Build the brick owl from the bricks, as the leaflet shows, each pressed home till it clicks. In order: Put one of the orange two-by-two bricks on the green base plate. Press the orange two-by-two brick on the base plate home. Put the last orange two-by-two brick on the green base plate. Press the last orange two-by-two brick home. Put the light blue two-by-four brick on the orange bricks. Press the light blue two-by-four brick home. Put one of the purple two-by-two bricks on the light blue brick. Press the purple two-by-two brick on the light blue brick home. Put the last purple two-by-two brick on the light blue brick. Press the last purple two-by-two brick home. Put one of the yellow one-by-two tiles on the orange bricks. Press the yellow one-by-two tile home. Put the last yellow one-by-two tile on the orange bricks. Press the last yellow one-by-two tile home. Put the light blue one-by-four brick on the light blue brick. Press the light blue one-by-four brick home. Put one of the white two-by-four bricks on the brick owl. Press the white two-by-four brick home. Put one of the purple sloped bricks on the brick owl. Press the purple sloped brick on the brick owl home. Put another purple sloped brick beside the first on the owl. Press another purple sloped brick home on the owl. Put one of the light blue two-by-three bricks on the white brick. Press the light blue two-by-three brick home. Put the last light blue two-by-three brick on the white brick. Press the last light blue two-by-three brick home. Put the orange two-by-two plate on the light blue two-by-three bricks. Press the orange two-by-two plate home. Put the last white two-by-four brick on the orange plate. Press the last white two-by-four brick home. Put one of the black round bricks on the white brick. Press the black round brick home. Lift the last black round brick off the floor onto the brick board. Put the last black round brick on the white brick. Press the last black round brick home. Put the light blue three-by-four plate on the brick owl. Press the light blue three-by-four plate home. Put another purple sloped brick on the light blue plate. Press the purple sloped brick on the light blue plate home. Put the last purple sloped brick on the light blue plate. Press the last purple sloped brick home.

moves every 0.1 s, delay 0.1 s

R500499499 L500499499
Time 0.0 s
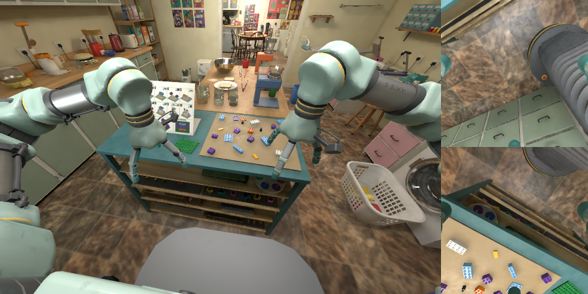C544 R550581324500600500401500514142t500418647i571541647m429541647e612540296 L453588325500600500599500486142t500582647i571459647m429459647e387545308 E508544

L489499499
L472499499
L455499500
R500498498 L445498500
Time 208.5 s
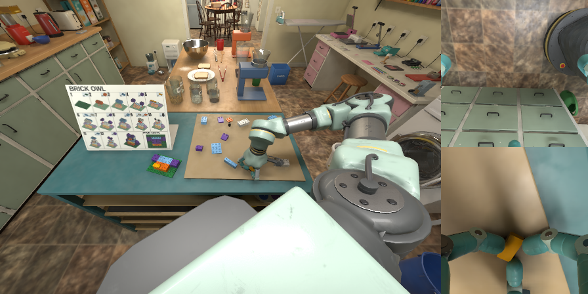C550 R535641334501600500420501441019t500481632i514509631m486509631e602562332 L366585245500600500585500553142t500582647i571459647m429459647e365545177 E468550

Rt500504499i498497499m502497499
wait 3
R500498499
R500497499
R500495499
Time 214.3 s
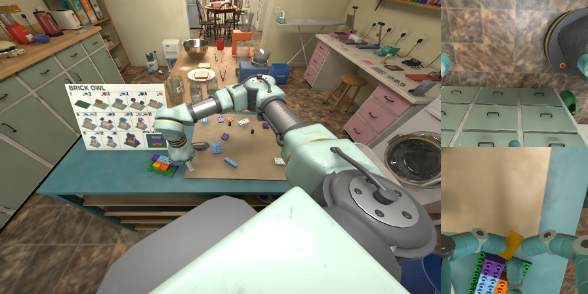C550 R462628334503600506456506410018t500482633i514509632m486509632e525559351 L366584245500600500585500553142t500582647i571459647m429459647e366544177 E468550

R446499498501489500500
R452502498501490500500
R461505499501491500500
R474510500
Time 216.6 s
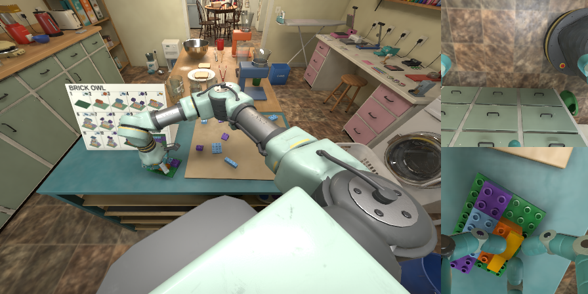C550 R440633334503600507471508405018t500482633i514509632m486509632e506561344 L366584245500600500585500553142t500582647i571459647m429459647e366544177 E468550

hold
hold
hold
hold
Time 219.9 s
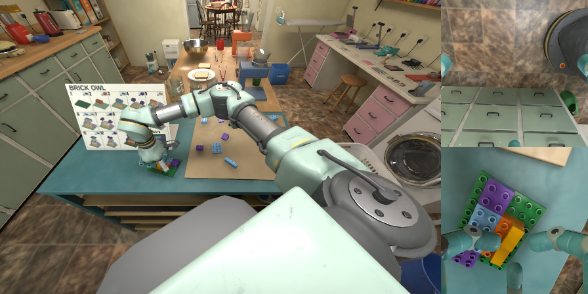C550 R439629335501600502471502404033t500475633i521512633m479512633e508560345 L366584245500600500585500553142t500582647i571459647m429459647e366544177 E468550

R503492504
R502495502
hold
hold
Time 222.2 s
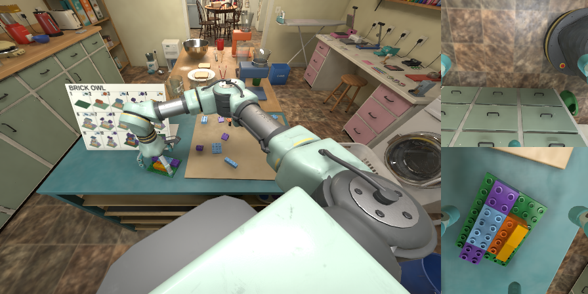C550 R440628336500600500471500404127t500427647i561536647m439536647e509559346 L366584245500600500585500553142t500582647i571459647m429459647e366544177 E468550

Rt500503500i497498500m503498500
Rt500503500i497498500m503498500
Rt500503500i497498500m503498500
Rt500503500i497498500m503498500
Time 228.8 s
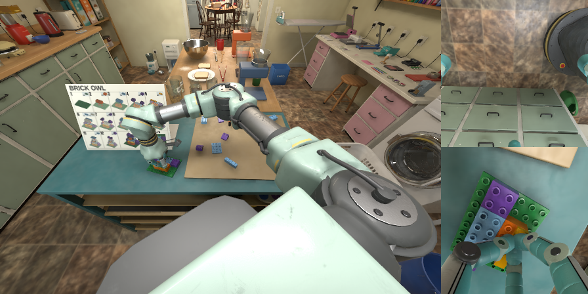C550 R439631336500600500471500404000t500493646i505502647m495502647e508562346 L366584245500600500585500553142t500582647i571459647m429459647e366544178 E468550

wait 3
R502502500
R502498500
R502494500
R502490499
R502487499
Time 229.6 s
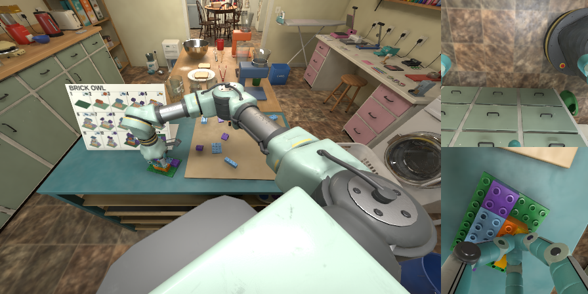C550 R439631336500600500471500404000t500493646i505502647m495502647e509561346 L366585245500600500585500553142t500582647i571459647m429459647e366544178 E468550

R501485498500501501500
R499483498500504500500
R496481497500508500500
R494479497500511500500
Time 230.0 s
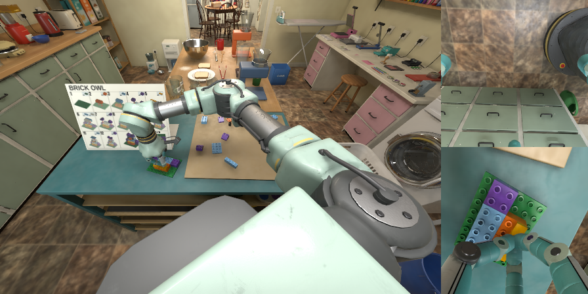C550 R439627335500600500469500405000t500493646i505502647m495502647e508558346 L366584245500600500585500553142t500582647i571459647m429459647e366544177 E468550

R493479497500512500500
R495484498
R499490498500505500500
R501495499
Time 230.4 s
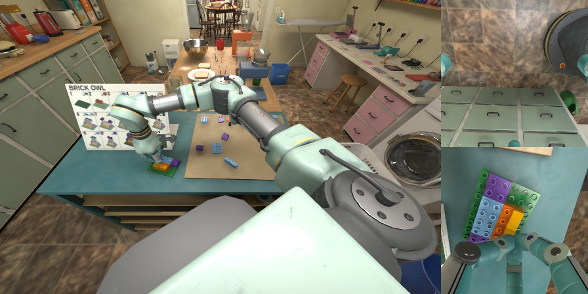C550 R437621335500600500459500409000t500493646i505502647m495502647e507556345 L366584245500600500585500553142t500582647i571459647m429459647e366544177 E468550

hold
hold
hold
Rt500493498i503502499m497502499
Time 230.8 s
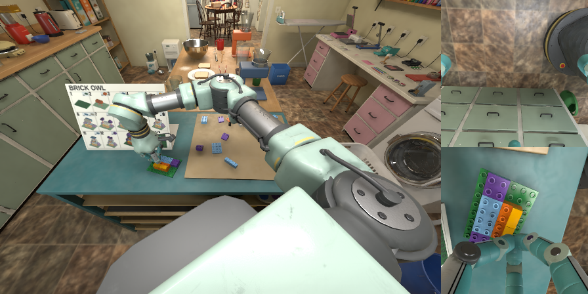C550 R437620335500600500458500409000t500493646i505502647m495502647e507555345 L366584245500600500585500553142t500582647i571459647m429459647e366544177 E468550

Rt500492498i506504500m494504500
Rt500490499i506505500m487508505
Rt500485503i506505500m485509506
Rt500488502i506504499m485509505
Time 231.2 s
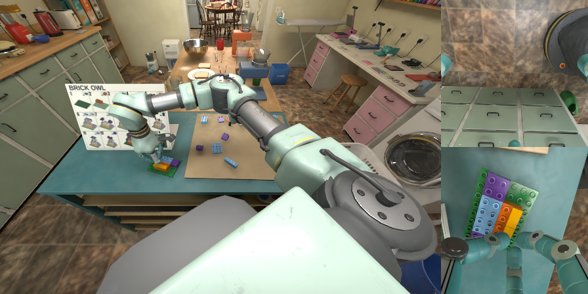C550 R437620335500600500458500409018t500481645i511507646m484509651e507555345 L366584245500600500585500553142t500582647i571459647m429459647e366544177 E468550

Ri507504499m484509503
Ri508505500m484509502
Ri508505501m484510501
Rm484510500
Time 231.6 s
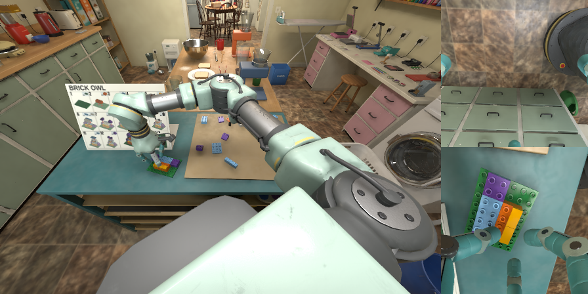C550 R437620335500600500458500409044t500474646i520512646m465520654e507555345 L366584245500600500585500553142t500582647i571459647m429459647e366544177 E468550

Rm484510499
Rm484509498
Rm484509497
Rm484509496
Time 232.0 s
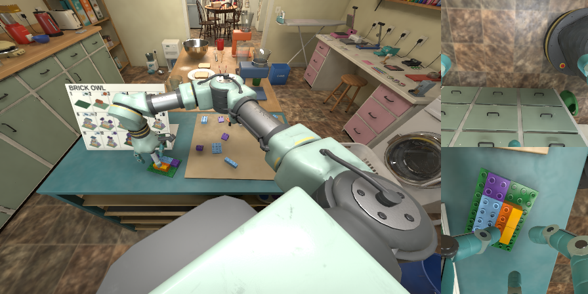C550 R437620335500600500458500409061t500474646i523513646m445532652e507555345 L366584245500600500585500553142t500582647i571459647m429459647e366544177 E468550

Rm484509494
R503499500m484509493
R508499500500502500500m485509492
R516499501500504500500m485509491
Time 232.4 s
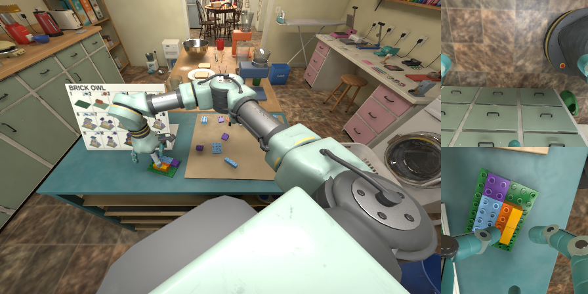C550 R437620335500600500457500410076t500474646i523513646m426543645e507555345 L366584245500600500585500553142t500582647i571459647m429459647e366544177 E468550

R525499503500507500500m486508490
R532498504500509500500m486508489
R541498505500512500500m488507490
R548498505500514500500
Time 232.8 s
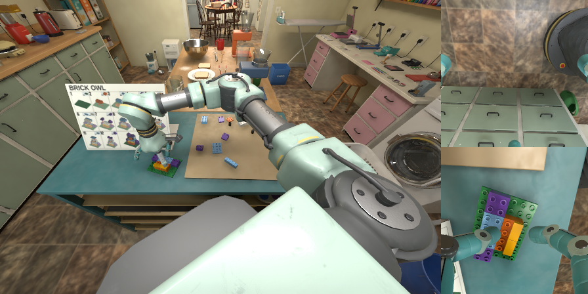C550 R446620336500600500450500414089t500474646i523513646m409553633e515556349 L366584245500600500585500553142t500582647i571459647m429459647e366544177 E468550

R553498505500516500500
R556498505500516500500
R557499506500516500500
R557499506500516500500
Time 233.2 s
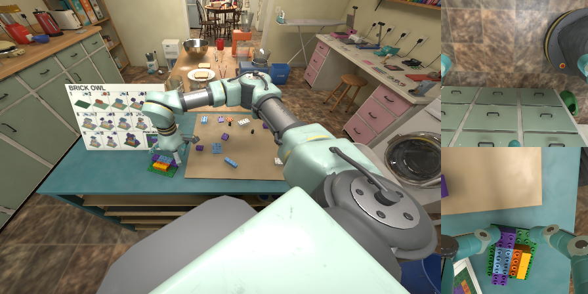C550 R462620338500600500436500423092t500474646i523513646m405555630e531557352 L366584245500600500585500553142t500582647i571459647m429459647e366544177 E468550

R557499506500517500500
R557499506500517500500
R557499506500517500500
R557499506500516499500
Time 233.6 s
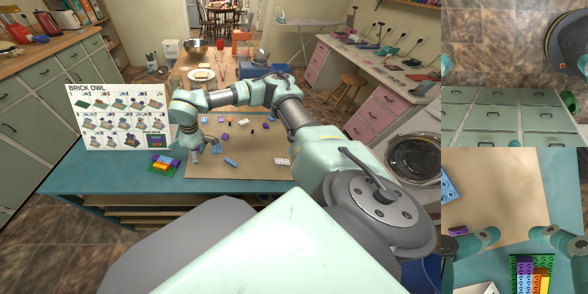C550 R480620340500600500423500437092t500474646i523513646m405555630e549558353 L366584245500600500585500553142t500582647i571459647m429459647e366544177 E468550

R557499506500516499500
R557499506500516500500
R556499506500517500500
R553500506500516500500e553497486
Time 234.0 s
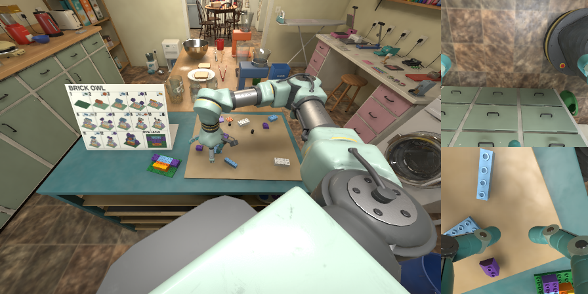C550 R497620342500600501413500451092t500474646i523513646m405555630e567559351 L366584245500600500585500553142t500582647i571459647m429459647e366544177 E468550

R546504505499514500500
R536509504499511500500
R524514502
R513516501
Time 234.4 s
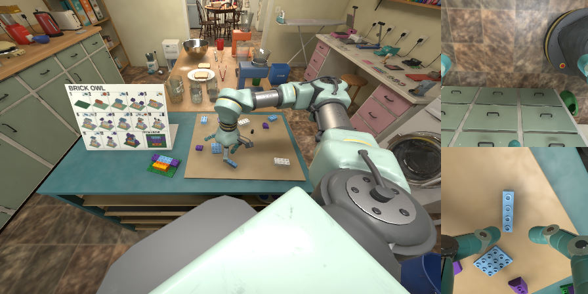C550 R509623343500600500407500463092t500474646i523513646m405555630e579559346 L366584245500600500585500553142t500582647i571459647m429459647e365544177 E468550

R506512500
R502507500
hold
hold
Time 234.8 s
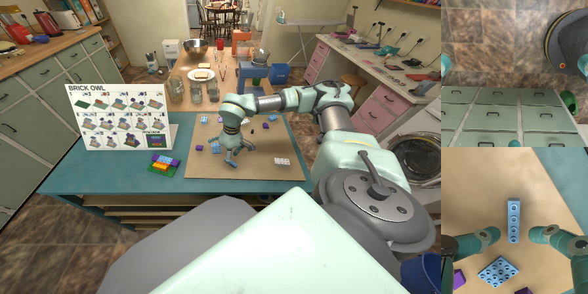C550 R510626344500600500407500464092t500474646i523513646m405555630e581560346 L366584245500600500585500553142t500582647i571459647m429459647e366544177 E468550

hold
hold
R502505499501501500500
R503511498500502500500
R504515498
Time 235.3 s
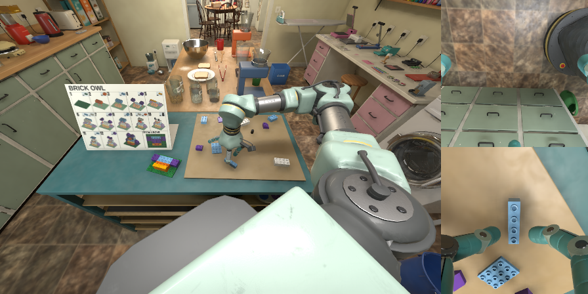C550 R511627344500600500406500465092t500474646i523513646m405555630e581561346 L366584245500600500585500553142t500582647i571459647m429459647e366544177 E468550

R503514499500501500500
R502513499
R501512500
R501512500
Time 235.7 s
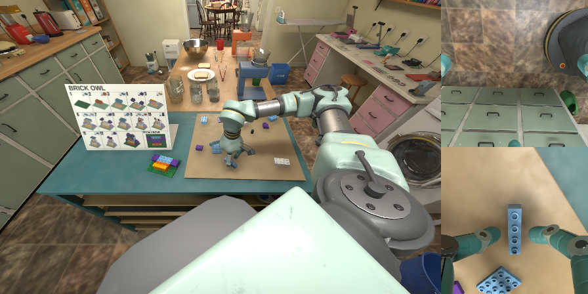C550 R511632343500600500406500466092t500474646i523513646m405555630e581564345 L366584245500600500585500553142t500582647i571459647m429459647e365544177 E468550

R501511499
R501508499
hold
hold
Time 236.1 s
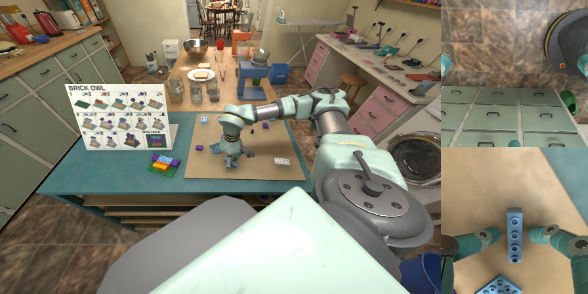C550 R511635343500600500406500466092t500474646i523513646m405555630e581565345 L366584245500600500585500553142t500582647i571459647m429459647e366544177 E468550

hold
hold
Rt500509501i493496501
Rt500509502i494496501
Rt500510501i494496501
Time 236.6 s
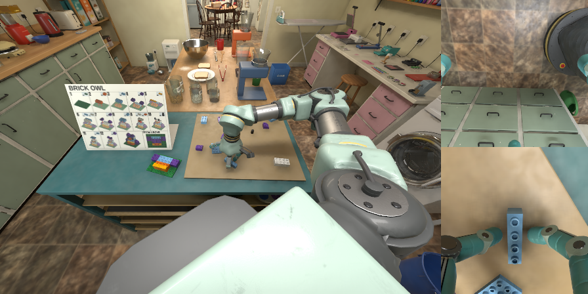C550 R511635343500600500406500466084t500480647i519511647m405555630e581565345 L366584245500600500585500553142t500582647i571459647m429459647e366544177 E468550

Rt500508499i492495499
Ri493496499
Rt500505498i491494498
Rt500507498i491493498
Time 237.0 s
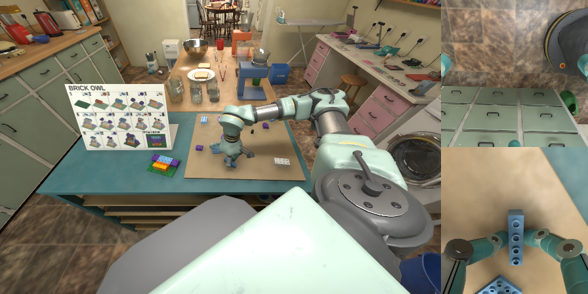C550 R511635343500600500406500466078t500486647i514509648m405555630e581565345 L366584245500600500585500553142t500582647i571459647m429459647e366544177 E468550

Rt500510497i491492497
Rt500512495
Rt500513494
Rt500513493
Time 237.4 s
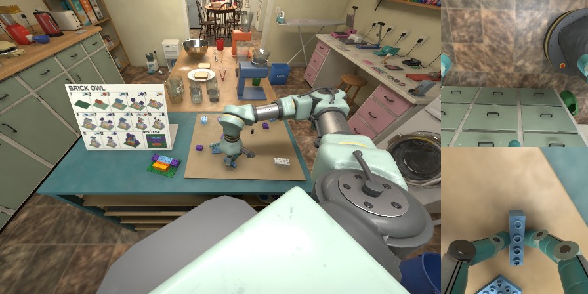C550 R511635343500600500406500466076t500488647i514511650m405555630e581565345 L366584245500600500585500553142t500582647i571459647m429459647e365544177 E468550

hold
hold
R500498500
R500495500
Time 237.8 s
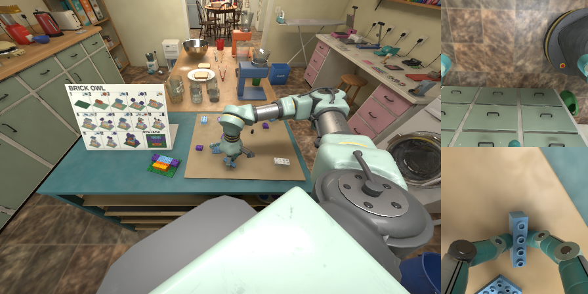C550 R511635344500600500406500466076t500491646i514513650m405555630e581565345 L366584245500600500585500553142t500582647i571459647m429459647e365544177 E468550

R500492500
R501489499
R502485499
R502481498
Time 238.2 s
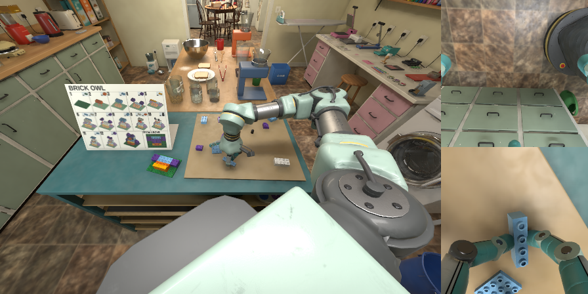C550 R510631348500600500406500465076t500492645i515513651m405555630e580562350 L365582249500600500585500553142t500582647i571459647m429459647e365543181 E468550

R501478499
R501477499
R500482500
hold
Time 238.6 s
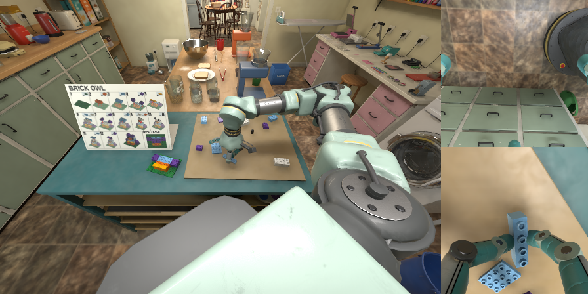C550 R511626343500600500406500466076t500492645i515513651m405555630e581561345 L366584245500600500585500553142t500582647i571459647m429459647e365544177 E468550

hold
hold
hold
R498493500
R494488500
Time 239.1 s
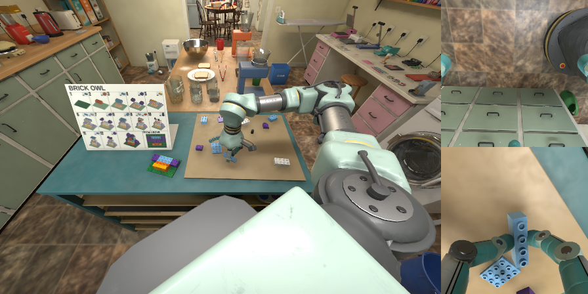C550 R511625343500600500406500466076t500492645i515513651m405555630e581560346 L366584245500600500585500553142t500582647i571459647m429459647e366544177 E468550

R484486501498498501500
R475489502497496502500
R463493504495495502500
R454496505494494503500e457500514
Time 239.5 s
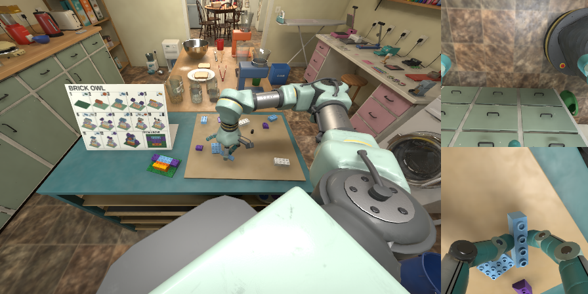C550 R506622344499600498407498464076t500492645i515513651m405555630e575560348 L366584245500600500585500553142t500582647i571459647m429459647e365544177 E468550

R448498505494493503500
R445499505494493504500
R444498505494493504500
R445498505494493504500
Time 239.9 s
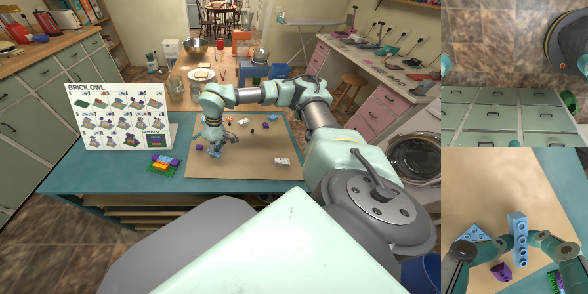C550 R488625345497600491411493456076t500492645i515513651m405555630e558564353 L366588242500600500584500554142t500582647i571459647m429459647e366549175 E468550

R445498505493492504500
R445499506493492504500
R445499506494492504500
R444499505494493504500
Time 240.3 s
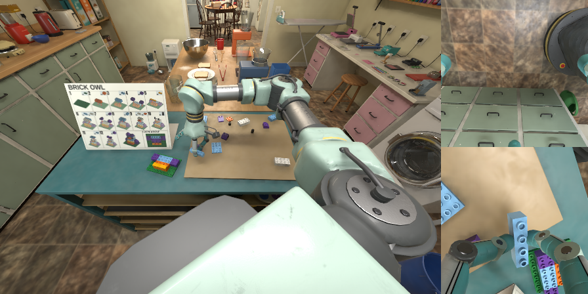C550 R470625347494598483415486449076t500492645i515513651m405555630e542565354 L366588242500600500584500554142t500582647i571459647m429459647e367548175 E468550

R445499505494493504500
R445499505494493504500
R446499505494493504500
R449500504494493504500
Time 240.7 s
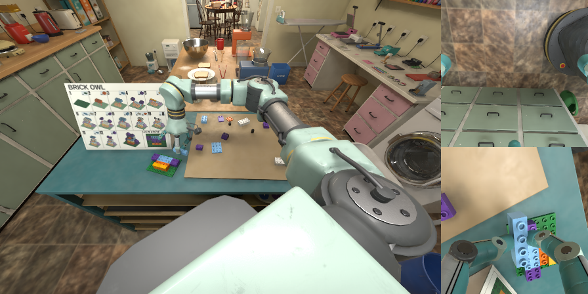C550 R452625348493597475420479444075t500492645i515513651m405555630e525565351 L366588242500600500584500554142t500582647i571459647m429459647e367549175 E468550

R458506504495494504500
R469513503
R482519501498498502500
R492519500
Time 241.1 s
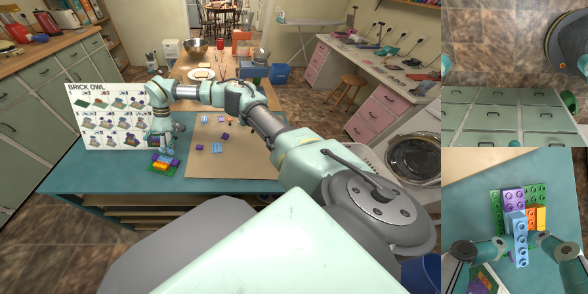C550 R439627349491595469424474440075t500492645i515513651m405555630e512567347 L366588242500600500584500554142t500582647i571459647m429459647e367549175 E468550

R498514500
hold
hold
hold
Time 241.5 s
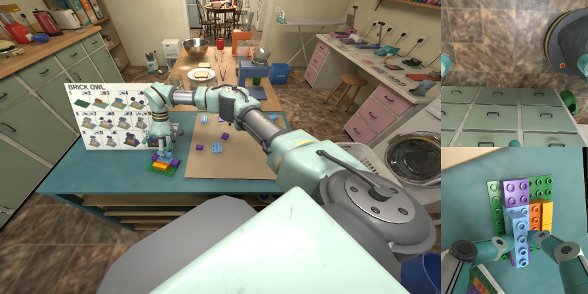C550 R437632349491595469424473440075t500492645i515513651m405555630e510569346 L366588242500600500584500554142t500582647i571459647m429459647e367548175 E468550

hold
R501500499
R502501498
R502502498
R502502497
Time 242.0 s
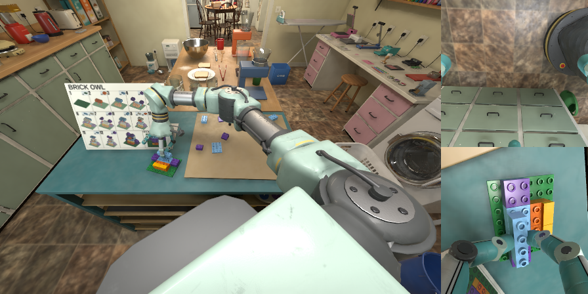C550 R437632349491595469424473440075t500492645i515513651m405555630e510570346 L366588242500600500584500554142t500582647i571459647m429459647e367548175 E468550

R502503498
R502503497
hold
hold
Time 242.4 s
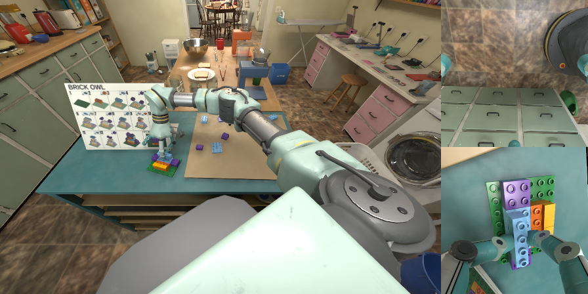C550 R437634348491595469424473440075t500492645i515513651m405555630e511571346 L366588242500600500584500554142t500582647i571459647m429459647e367548175 E468550

hold
hold
Rt500493503i504495498
Rt500489504i509493498
